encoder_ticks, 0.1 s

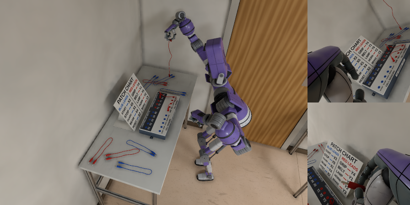R joints 138 65 -50 59 103 -114 8, 432 -418 511, -11 46 -88, 97 23 0, 0, tips 18 35 106, 19 56 108, 6 44 63, -10 43 56. L joints 148 103 -73 106 134 -97 -27, 286 381 418, 16 -21 -96, -59 76 -27, 11, tips 17 -28 107, 17 -66 108, 7 -44 74, -10 -40 66. Torso joints 445. Base. Camera 499 1285 1466, 3 -71 -70, -100 -4 -1
3613,2784,1474,2720,3216,756,2136,0,18,35,106,19,56,108,6,44,63,-10,43,56,3737,3215,1220,3257,3569,948,1737,11,17,-28,107,17,-66,108,7,-44,74,-10,-40,66,445,0,0,2048

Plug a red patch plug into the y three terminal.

3578,2915,1465,2846,3310,765,2150,0,19,42,102,20,48,104,6,44,63,-10,42,56,3736,3215,1219,3258,3569,949,1736,11,16,-29,107,17,-65,108,7,-44,74,-10,-41,65,445,0,0,2048
